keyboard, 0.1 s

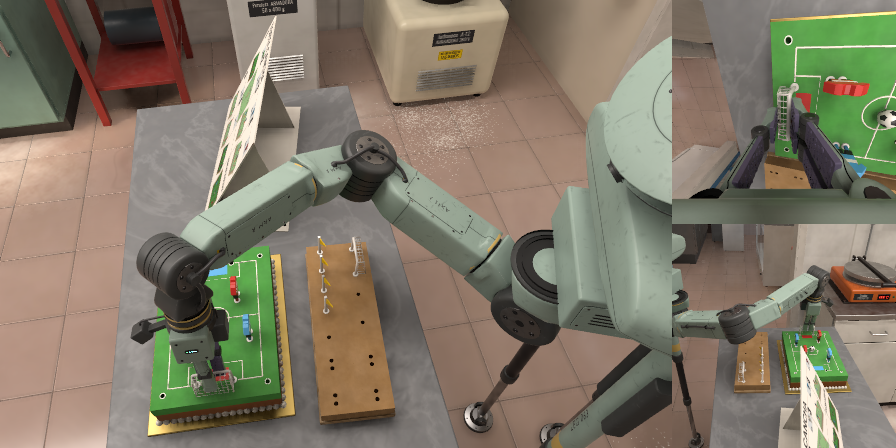R -204 795 316, 3 98 -20, -14 20 97, 15. Base. Camera 907, 0 79 62, 100 0 0

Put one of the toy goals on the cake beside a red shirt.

> z19
